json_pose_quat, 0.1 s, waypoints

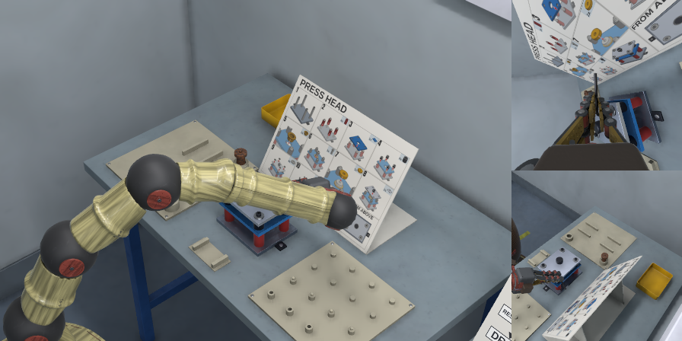R 700 -211 147, 49 72 -50, -28 -41 -87, 5. Base. Camera -514 -1050 1470, 59 47 -65, 62 -79 -1
{"arm": {"position": [0.700, -0.211, 0.147], "rotation": [0.480, -0.826, 0.256, -0.145], "gripper": 0.005}, "base": [0.000, 0.000, 0.000]}

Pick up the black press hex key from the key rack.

{"arm": {"position": [0.701, -0.209, 0.145], "rotation": [0.484, -0.834, 0.231, -0.130], "gripper": 0.000}, "base": [0.000, -0.001, 0.000]}
